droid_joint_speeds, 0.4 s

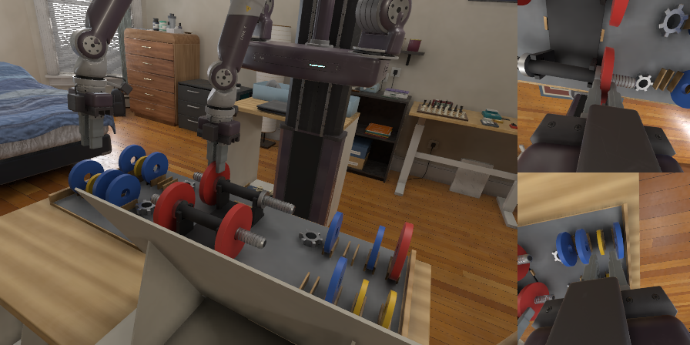R joints 20 54 30 62 5 27 -24, 531 -349 165, 12 0 -99, 0 -100 0, 20. L joints -41 55 30 78 -8 16 49, 382 -81 125, 6 0 -100, 0 -100 0, 14. Torso joints 880. Base. Camera 979 330 455, -81 -39 -43, -47 88 9

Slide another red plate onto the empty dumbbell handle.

[-0.04, -0.01, 0.02, 0.02, -0.01, -0.02, 0.05, 0.66, 0.01, -0.25, 0.00, 0.17, 0.04, 0.08, -0.05, 0.69, 0.000, 0.000, 0.000, 0.000]
